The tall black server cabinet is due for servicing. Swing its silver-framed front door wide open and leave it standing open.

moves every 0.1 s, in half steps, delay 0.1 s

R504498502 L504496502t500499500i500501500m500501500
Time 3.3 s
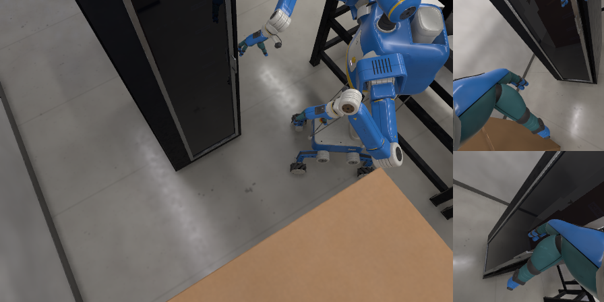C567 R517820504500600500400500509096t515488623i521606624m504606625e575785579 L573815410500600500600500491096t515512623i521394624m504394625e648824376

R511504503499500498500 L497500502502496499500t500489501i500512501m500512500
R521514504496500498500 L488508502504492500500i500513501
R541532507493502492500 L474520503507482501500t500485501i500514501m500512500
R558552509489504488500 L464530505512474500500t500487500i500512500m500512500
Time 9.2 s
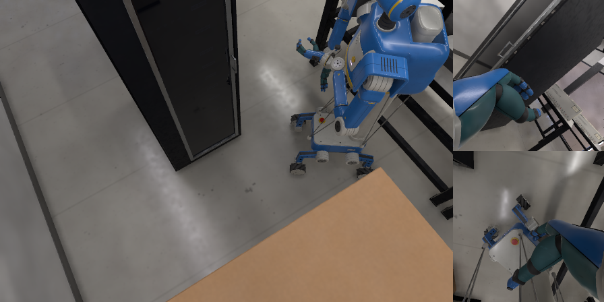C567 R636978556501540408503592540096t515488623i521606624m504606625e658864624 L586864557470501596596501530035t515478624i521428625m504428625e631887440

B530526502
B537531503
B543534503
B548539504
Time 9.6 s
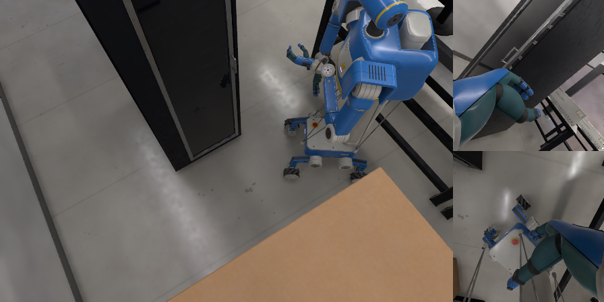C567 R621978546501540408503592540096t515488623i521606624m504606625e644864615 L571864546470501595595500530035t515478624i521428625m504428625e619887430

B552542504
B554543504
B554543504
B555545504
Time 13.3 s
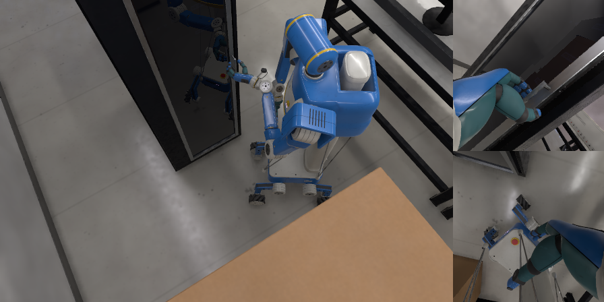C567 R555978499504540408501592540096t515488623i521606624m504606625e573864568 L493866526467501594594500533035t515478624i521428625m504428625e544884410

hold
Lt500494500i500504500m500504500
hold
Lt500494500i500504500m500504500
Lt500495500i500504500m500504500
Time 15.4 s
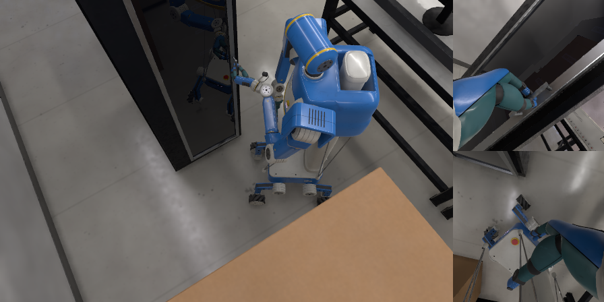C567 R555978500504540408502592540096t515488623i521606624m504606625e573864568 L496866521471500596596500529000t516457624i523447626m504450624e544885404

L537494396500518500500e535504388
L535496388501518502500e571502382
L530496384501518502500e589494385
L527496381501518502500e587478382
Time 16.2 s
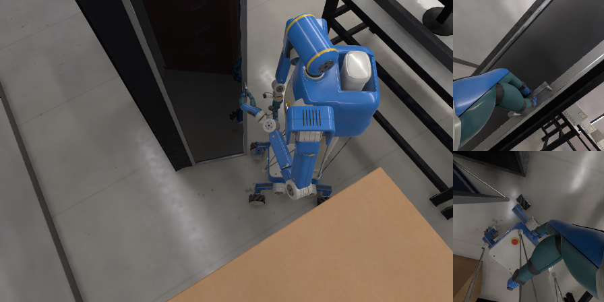C567 R555978499504540408501592540096t515488623i521606624m504606625e573864568 L508866478495500600600500505000t516455624i521449625m506452623e566880359

L497496377500512500500e565428412
L493496378501512502500e559426422
L486496379501510502500e556426436
L480498380501510502500e545428446
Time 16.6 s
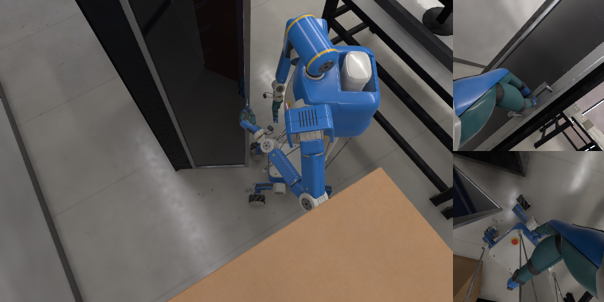C567 R555978499504540408501592540096t515488623i521606624m504606625e573864568 L509866454504500600600500496000t515455624i521449625m506452622e578865341

L476498380500508500500e538434458
L469498382t505464479e531442466
L463498383e525452474
L457498384e519460480
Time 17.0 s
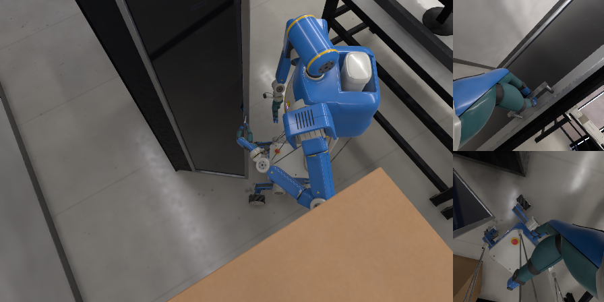C567 R555977499504540408501592540096t515488623i521606624m504606625e573864568 L505866431508500600600500492000t515455624i521449625m506452622e587852332

L451498385501496502500
L447498387500494500500
L444498389500492500500
L440498394500490500500
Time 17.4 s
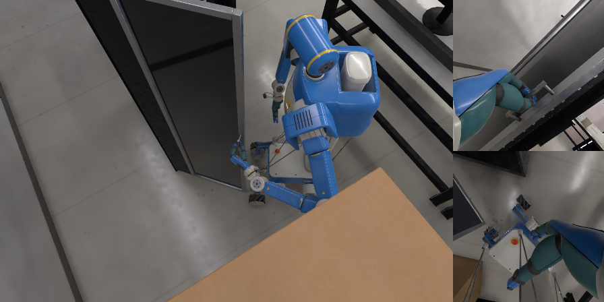C567 R555977499504540408501592540096t515488623i521606624m504606625e573864568 L497866408506501600600500494000t515454623i522449625m506452622e590845328

L434498400500490500500e478500494
L430500402500492500500e468502493
L427500404502492499500
L425498405500490500500
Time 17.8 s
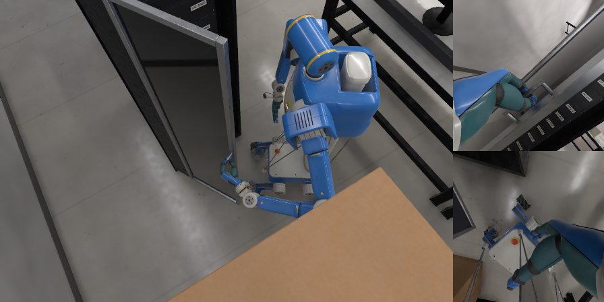C567 R555977499504540408501592540096t515488623i521606624m504606625e573864568 L484866389500500600600500500000t515453623i522448625m506452622e586843326

L423496410500490500500
L423496413498490501500e436490488
L418496416496490500500
L413496420490488499500
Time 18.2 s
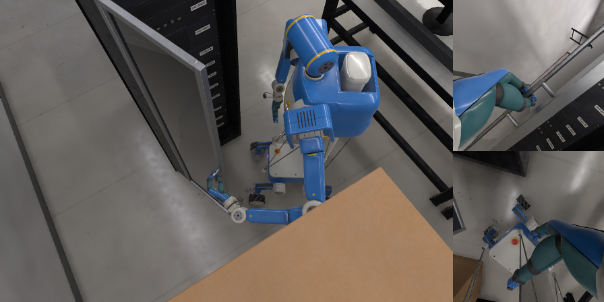C567 R555977499504540408501592540096t515488623i521606624m504606625e573864568 L468866371494501600600500506000t515453623i522448625m506452622e575842324

L409494425487488498500t505467479i497525486m498506496
L409492430483486498500t503473484i498520490m498504498
L408492435480486497500t502481489i499515493m498501499
L404492440479486496500t502489494i500509496m500499501
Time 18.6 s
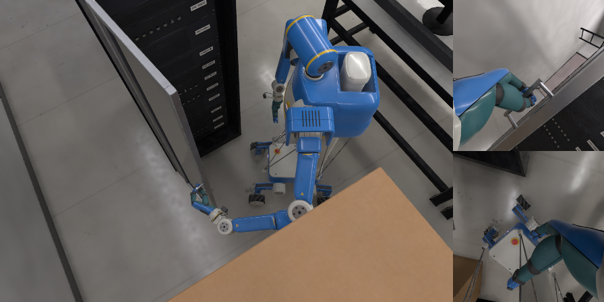C567 R555977499504540408501592540096t515488623i521606624m504606625e573864568 L450866356486510599599500514000t513452622i521448625m503451622e560840323

L401492444479486496500t501499498i499503499m500496502
L401490448479486496500t501491495i496504498m500502500
L408490456479486496500t504478487i496515492m501507497
L415490463482486496500t505475485i496519489m501509496
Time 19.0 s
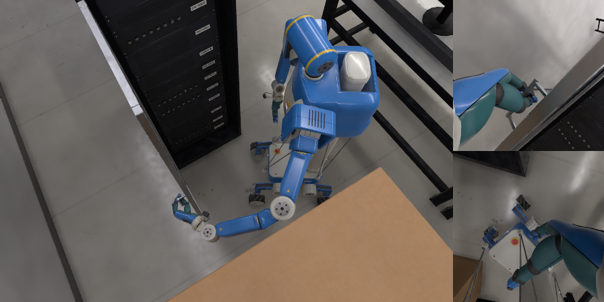C567 R555978499504540408501592540096t515488623i521606624m504606625e573864568 L429865345478523595597500523000t514447619i523452624m503449623e542837326

L425492469485486497500i497519489m502509495
L438494476489488497500t506480489i499517491m502508496
L452492481492492498500t507478486i499519489m503509495
L468492488495494499500t506481489i499517491m502508496
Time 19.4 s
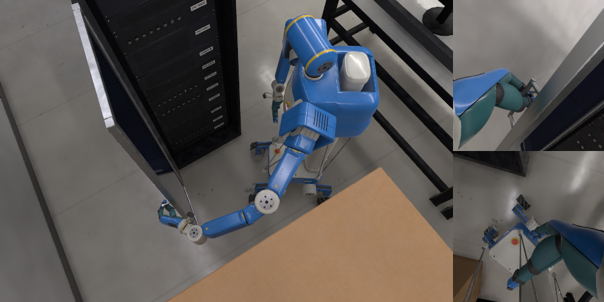C567 R555978499504540408502592540096t515488623i521606624m504606625e573864568 L414865339471532590595499530000t513445619i520453623m502449624e527834332

L484492493496496500500t507477487i498520489m503510495
hold
Lt505481489i498518490m502509495
Lt504478486i497521488m500511494
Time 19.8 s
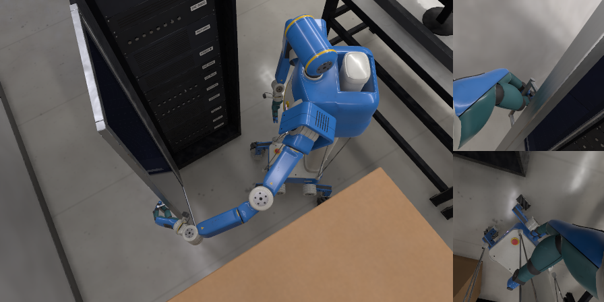C567 R555978499504540408502592540096t515488623i521606624m504606625e573864568 L410865338470534589595499532000t515445619i522452624m505449624e521833335

hold
Lt503483490i497516491m501508495
L503492498t502494498i499505498m501503499
L501494497t501501500i501498500m501499500
L498494497t500504500i500497500m500496500
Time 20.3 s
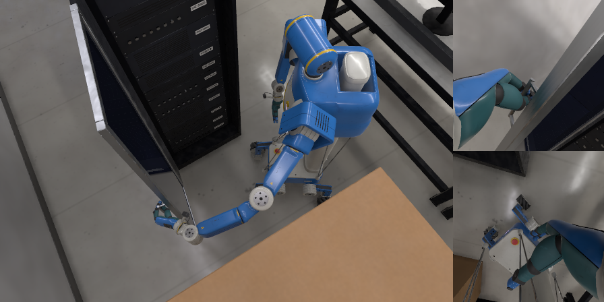C567 R555978499504540408502592540096t515488623i521606624m504606625e574863568 L410865338470534589595499532000t514445619i522452624m504449624e521833335

L497494495t500506501i500496500m500495500
L499496494t500523504i500485501m500490500
L500498491t501530505i501481501m500489501
L504498484500498500500t501536506i500480503m500489502
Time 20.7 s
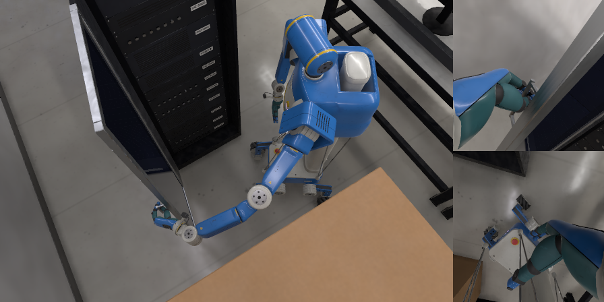C567 R555978499504540408501592540096t515488623i521606624m504606625e573863568 L410865337470534589595500532000t514445618i522449623m503446623e519833337

L509498476500496500500t502535505i500489503m501493502
L520496463500490500500t500512501i499500501
L530494451500484500500t500497501i498504500
L539496439500480500500t500491501
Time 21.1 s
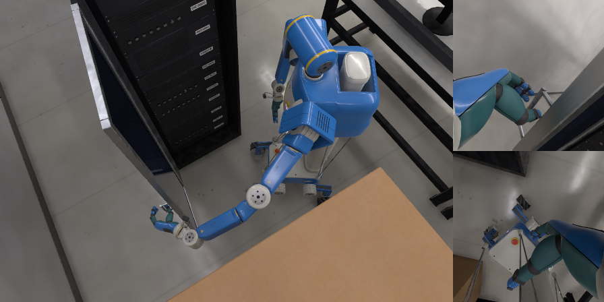C567 R555978499504540408501592540096t515488623i521606624m504606625e573864568 L411865331467534588594500535033t515482624i523432626m504435625e519832336

L544496431500480500500t500492501
L552496429500480500500
L556496433500480500500
L560496443500482500500
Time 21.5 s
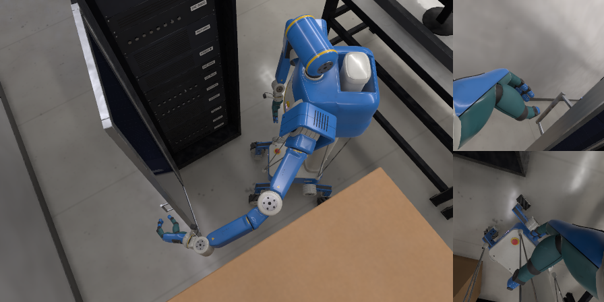C567 R555977499504540408501592540096t515488623i521606624m504606625e573864568 L418865318455534583588500548022t515473625i521435626m504435625e531832329

L558496456501484502500e569500475
L546496472499488503500e555502483
L532496487500492500500e537500488
L516494496
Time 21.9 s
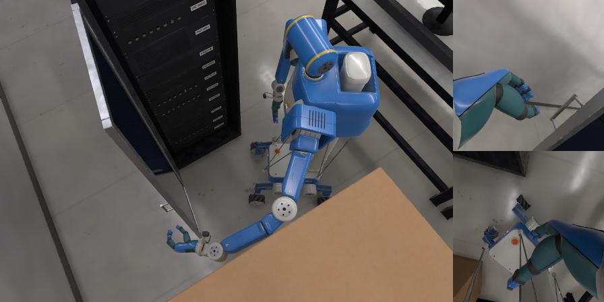C567 R555977499504540408501592540096t515488623i521606624m504606625e573864568 L428865308446534577582500558022t515472625i521435626m504435625e544831324

L507496501500500500500
hold
hold
L501496502
